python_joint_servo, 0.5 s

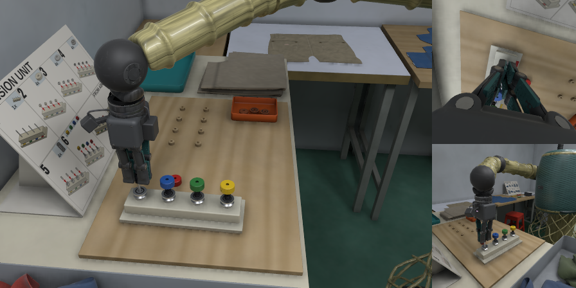R joints 96 -14 73 54 -74 -79 -132, 791 354 910, 0 0 -100, 30 -95 0, 5. Torso joints 631. Base. Camera 374 843 1426, 36 -73 -58, -90 -44 0
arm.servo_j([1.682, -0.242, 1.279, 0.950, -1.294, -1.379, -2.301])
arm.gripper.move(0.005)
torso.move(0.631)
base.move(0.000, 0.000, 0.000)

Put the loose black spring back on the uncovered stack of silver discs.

arm.servo_j([1.664, -0.247, 1.258, 0.943, -1.297, -1.356, -2.304])
arm.gripper.move(0.006)
